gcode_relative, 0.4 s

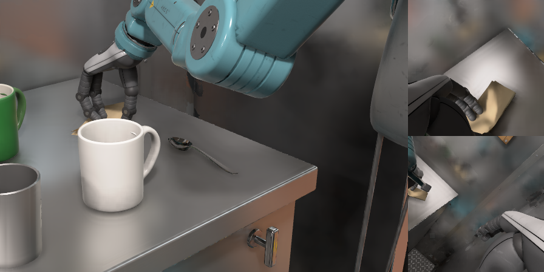R 398 -97 216, 0 0 -100, 100 0 0, 96, tips 15 -12 123, 21 106 124, 4 106 125. L 570 168 15, -2 -1 -100, -94 -33 2, 31, tips 15 -23 124, 21 -69 125, 4 -69 125. Camera -209 740 400, 65 -65 -40, -70 -71 2

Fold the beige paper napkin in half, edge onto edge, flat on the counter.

T2 G91 G1 X6.3 Y2.8 Z0.8 A-1.5 B4.1 C-0.1 S7.0
T2 M100 (thumb) 0.0 -2.8 0.0
T2 M100 (index) 0.0 2.1 0.2
T2 M100 (middle) 0.0 2.6 0.1
